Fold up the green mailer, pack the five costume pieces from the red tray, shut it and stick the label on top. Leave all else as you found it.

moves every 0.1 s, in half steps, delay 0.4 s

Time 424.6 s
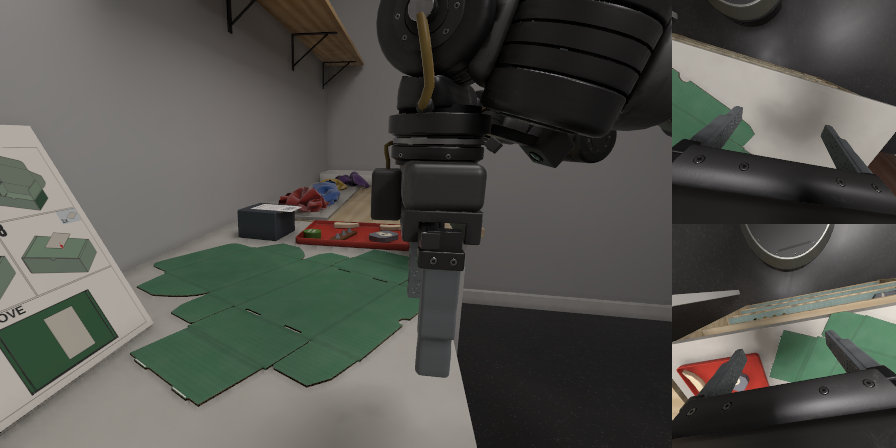C513 R560538437500600500487500401110e634498454 L525537319500600500487500401110e594489333

hold
B500500503
B500500510
B500500520
L501500498 B500500530
L502500497 B500500539
R499500497 L502500497 B500500548
B500500556
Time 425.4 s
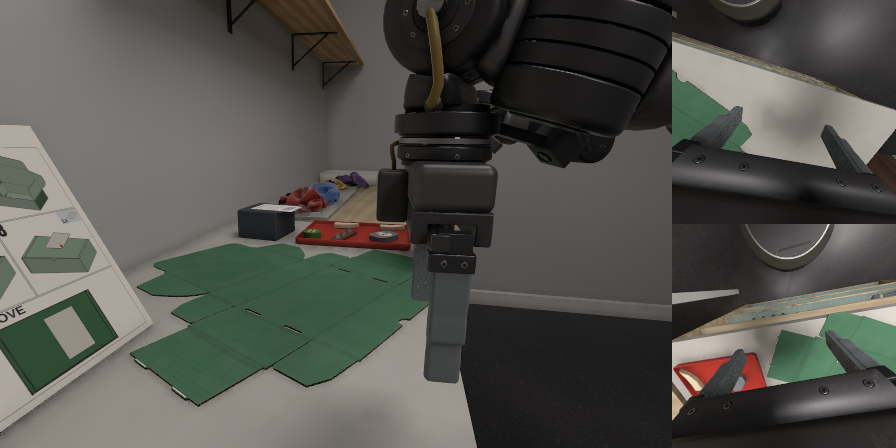C513 R559538435500600500489500401110e634498454 L526537317500600500489500401110e595489332

L501500498 B500500562
R501498498 B500500568
L501500498 B500500573
B500500577
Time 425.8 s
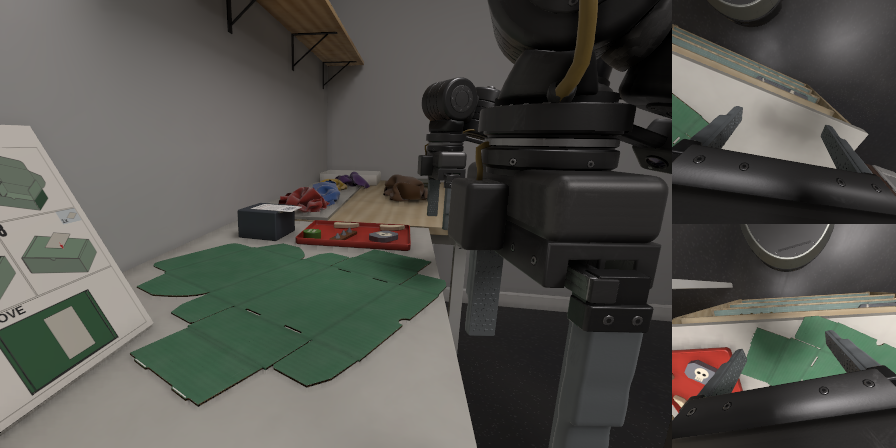C513 R555538421500600500501500400110e627498450 L537537300500600500502500400110e602490325

B500500579
B500500581
R500500500 B500500581
B500500578
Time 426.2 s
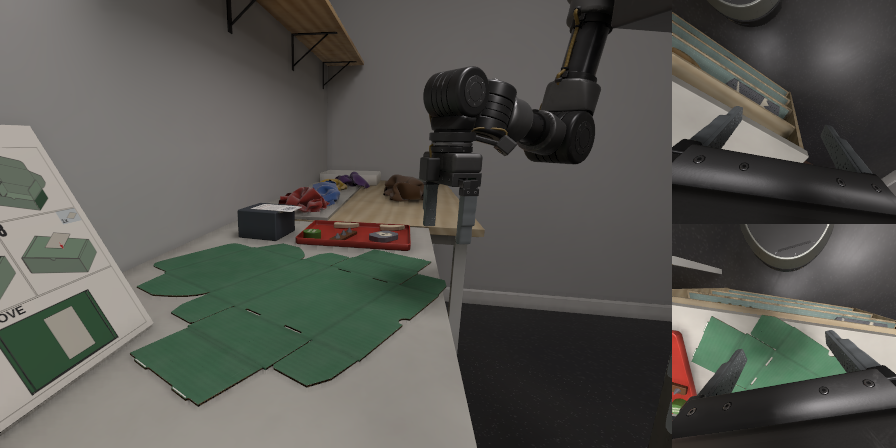C513 R551538397500600500522500403110e616498441 L559537275500600500522500403110e617490313

B500500577
B500500571
B500500567
B500500561
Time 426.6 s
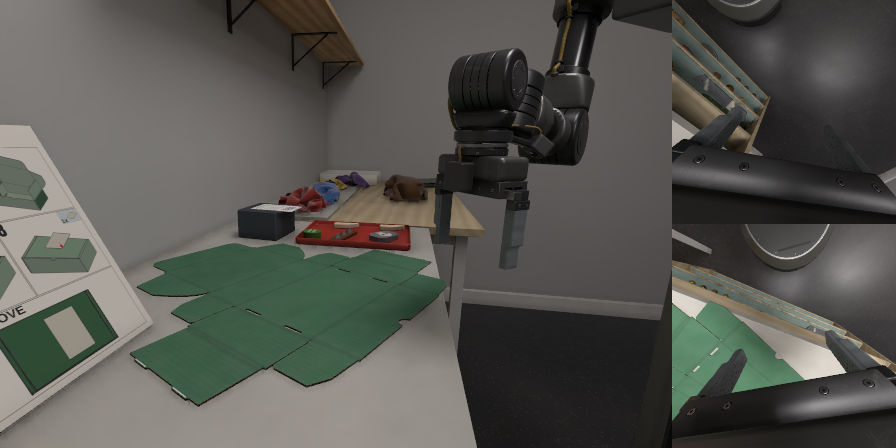C513 R553538369500600500545500411110e606498428 L591537252500600500545500411110e637490304

B500500554
B500500546
R499500502 B500500537
R498500503 L497498501 B500500528
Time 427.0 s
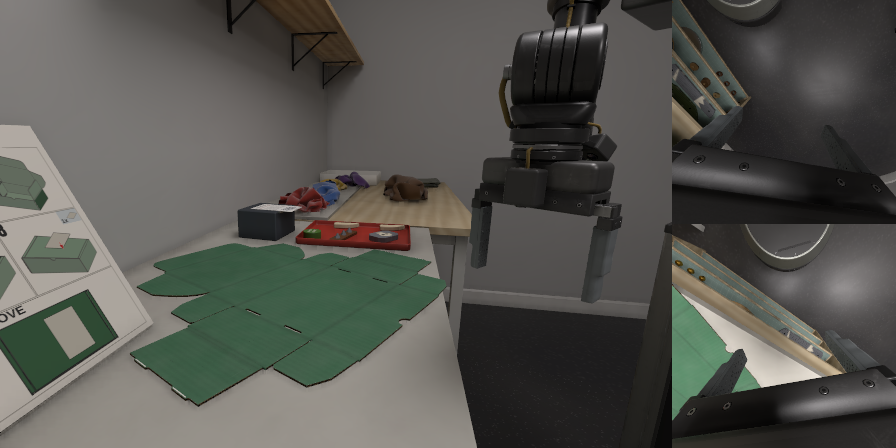C513 R561538345500600500563500423110e599498413 L623537240500600500563500423110e657490300

B500500518
L496500502 B500500508
R499500502 L496500502 B505500501
B515500499
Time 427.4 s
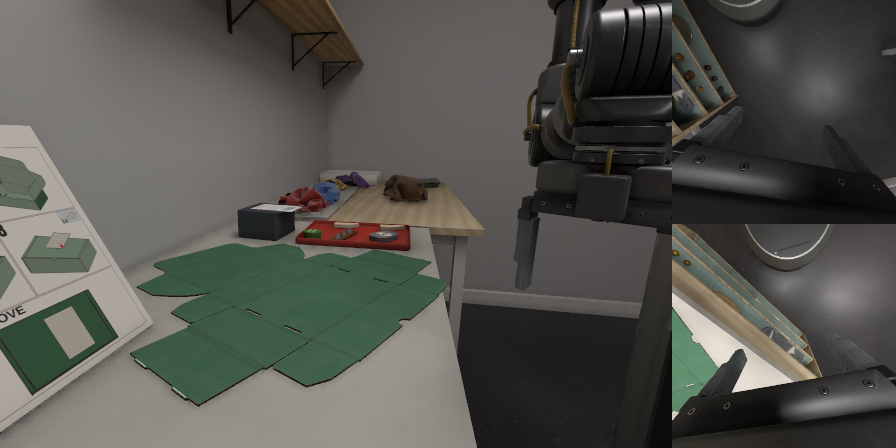C513 R568538332500600500573500431110e597498404 L643537235500600500573500432110e671490300

B528500500
B540500500
B549500500
B557500500
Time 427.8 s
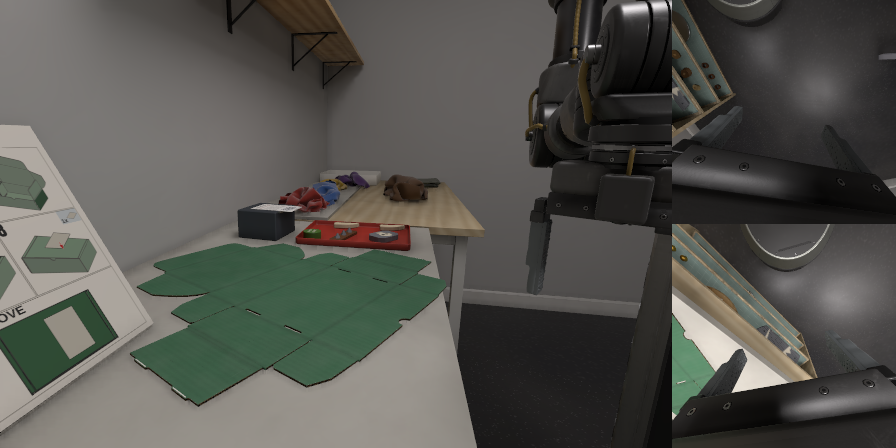C513 R569538330500600500574500433110e596498401 L645536235500600500574500433110e673489300

B561500500
B564500500
B562500500
B559500501
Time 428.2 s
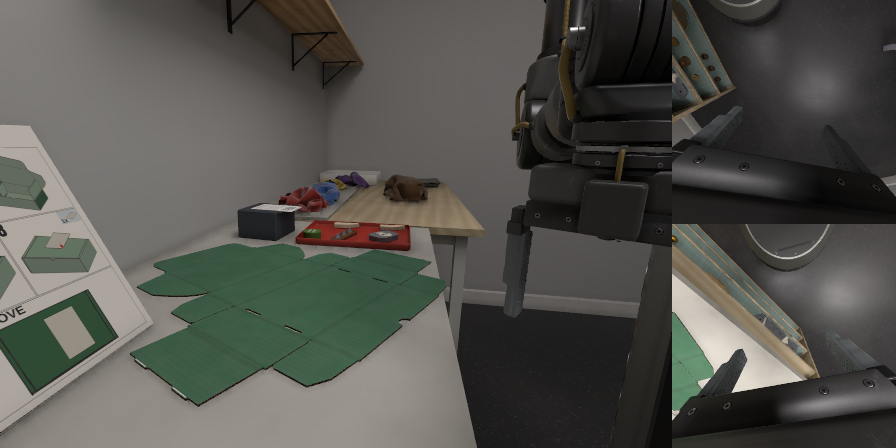C513 R556538316500600500574500433110e585498389 L633537220500600500574500433110e663489288

B553500501
B543500500
B533500500
B522500500
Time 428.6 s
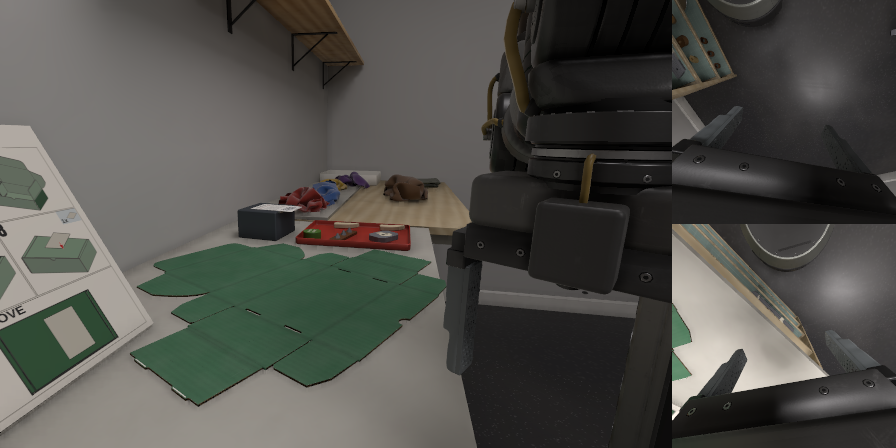C513 R537538295500600500574500433110e567498369 L614537200500600500575500433110e645489268

hold
B501500496
B499500489
B500500481
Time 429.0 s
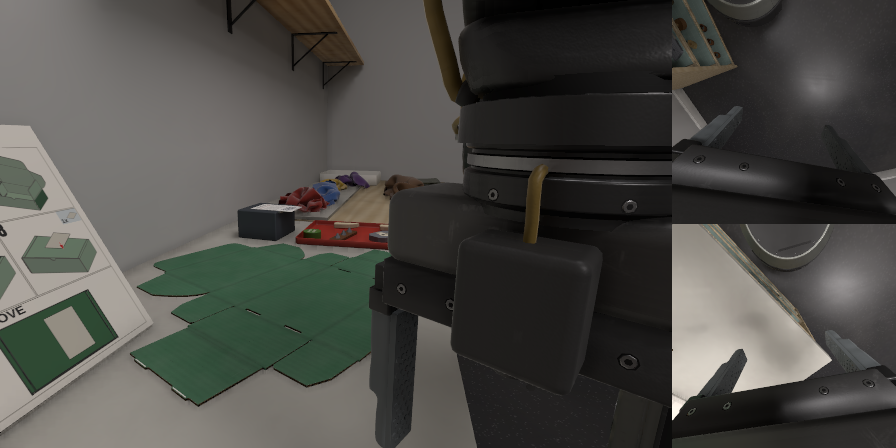C513 R526538282500600500575500433110e554498354 L603537187500600500575500433110e632489253

B500500473
R496502500 L494502499 B500500466
B500500459
B500500452
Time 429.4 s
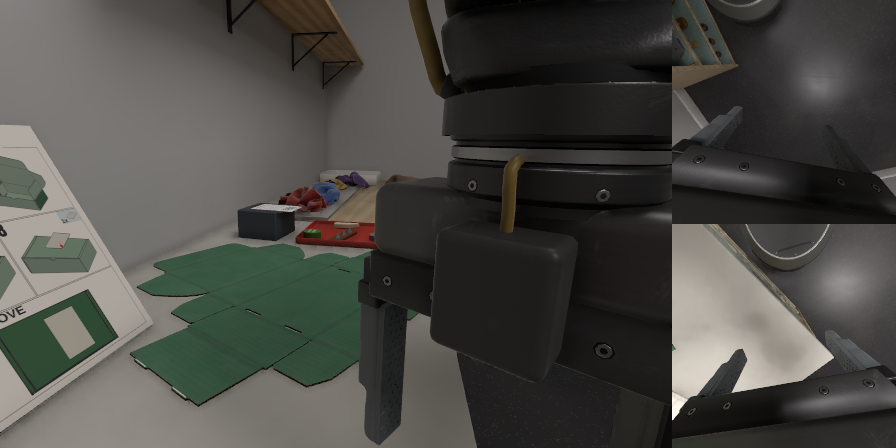C513 R525538284500600500573500432110e553498354 L600537187500600500573500432110e629489251

R501500503 B500500446
R499500502 L499498502 B500500440
B500500436
R499500502 B500500430
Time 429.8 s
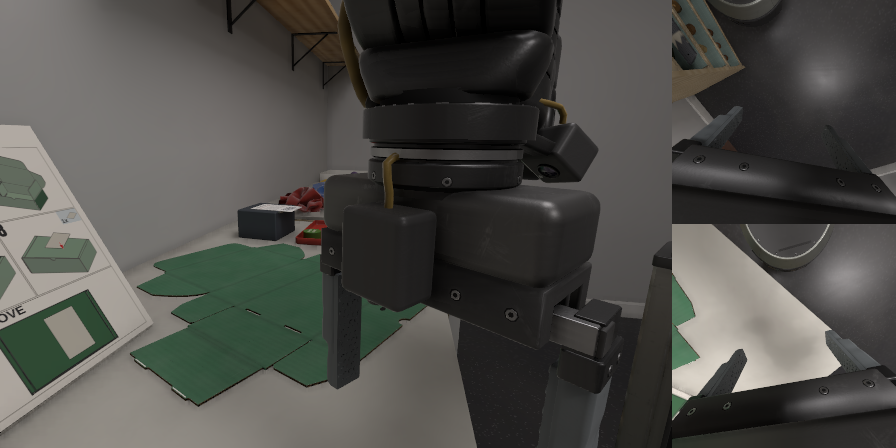C513 R518538294500600500565500424110e554498360 L582537190500600500565500424110e620489251

B500500427
L499500502 B500500422
B500500421
B500500420
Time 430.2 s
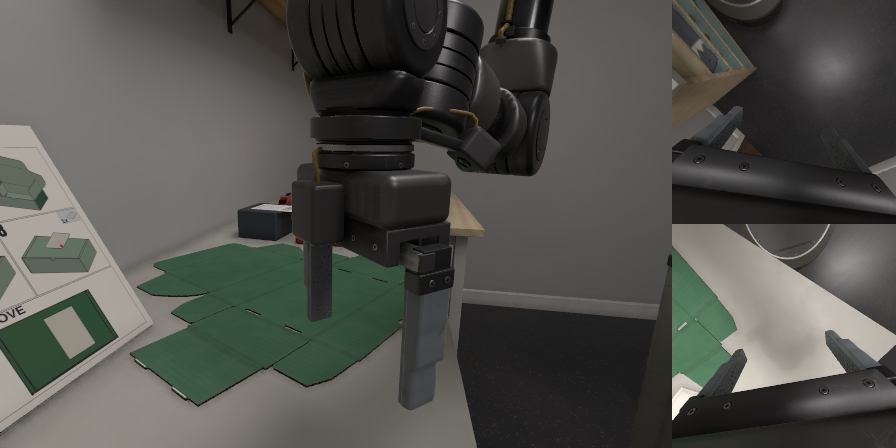C513 R511538315500600500550500413110e558498372 L554537200500600500550500413110e603489253

B500500419
B500500416
B500500418
B500500417
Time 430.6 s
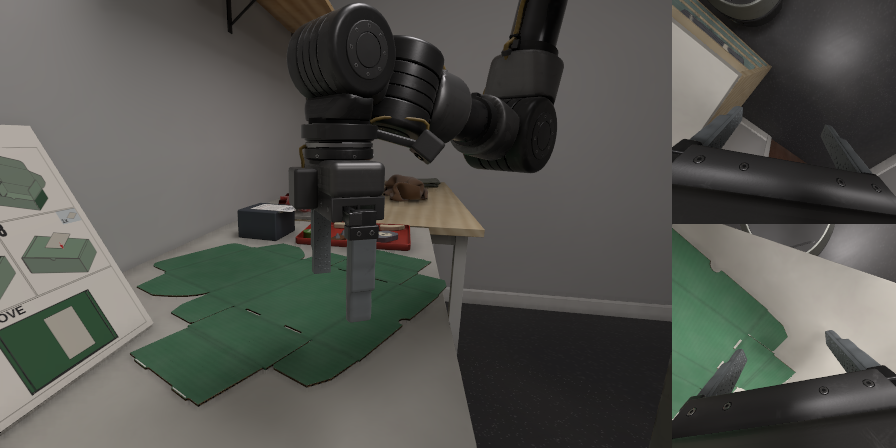C513 R507538342500600500528500404110e567498386 L522537220500600500528500404110e582489259

B500500421
B500500422
B500500426
B500500430
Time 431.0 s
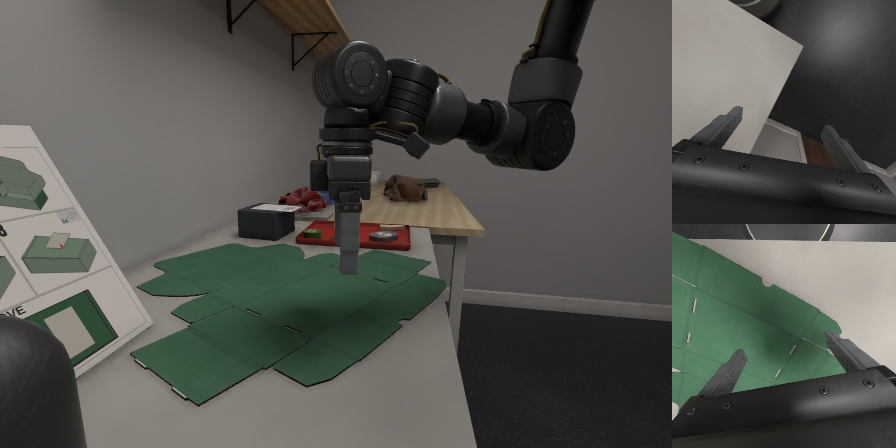C513 R510538370500600500503500400110e579498398 L494537249500600500503500400110e563489272

B500500433
L501498498 B500500439
B500500446
L501500498 B500500452
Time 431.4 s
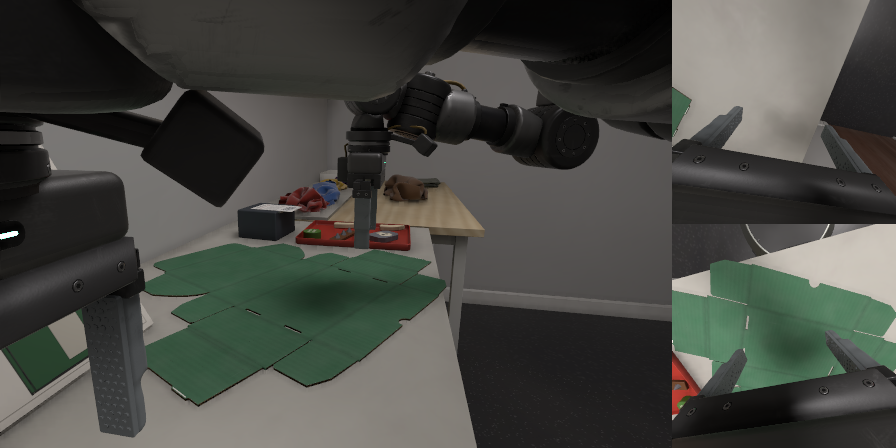C513 R520538395500600500480500402110e593498407 L476537281500600500480500402110e548489287

B500500457
R498500499 B500500465
R498500499 L501500498 B500500473
B500500480
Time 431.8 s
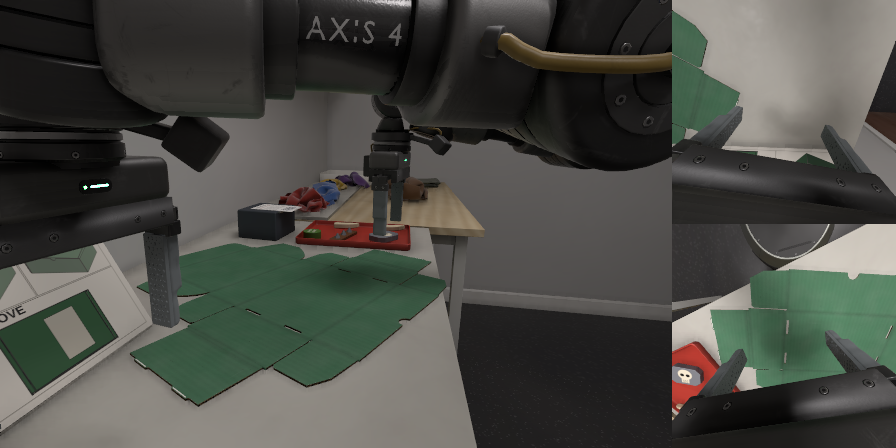C513 R531538413500600500463500407110e606498411 L467537308500600500463500407110e538489302

L499500497 B500500487
R499498497 L499500497
hold
hold
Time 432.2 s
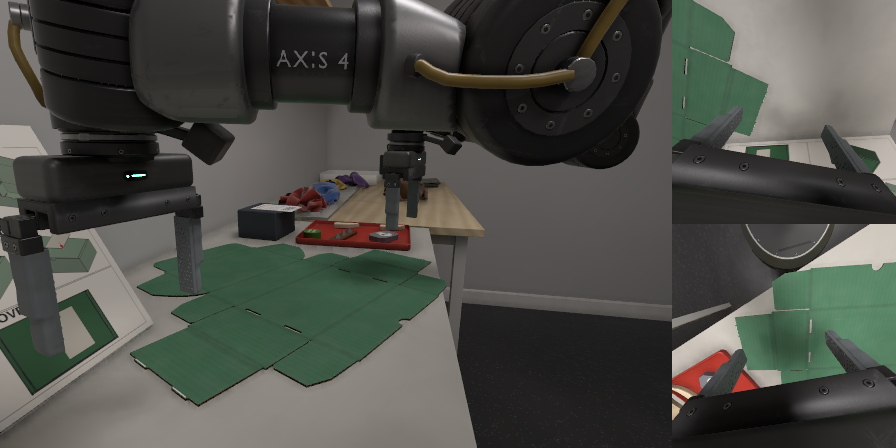C513 R538538421500600500454500411110e613498412 L465537323500600500454500411110e534489311

hold
hold
hold
hold
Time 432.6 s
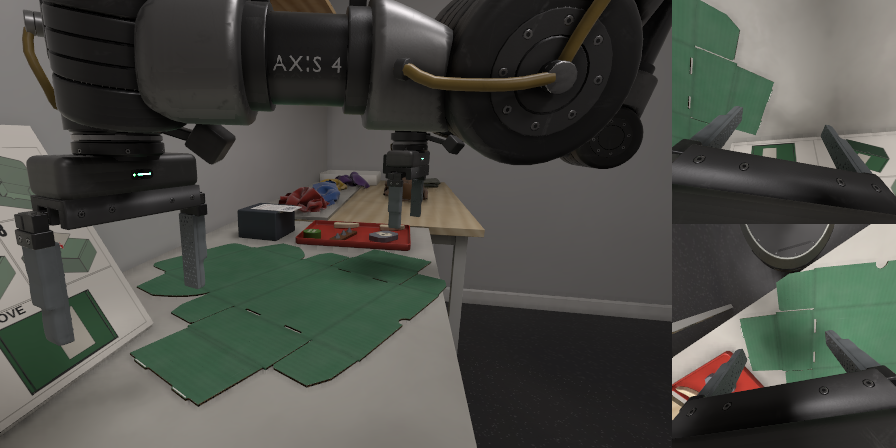C513 R539538422500600500452500412110e615498412 L464537325500600500453500412110e534489313

L497498505501502503500
L492494514501506505500
L486490524502512508500
L480486535502516513500
L476482546504520516500
L476478558507526520500
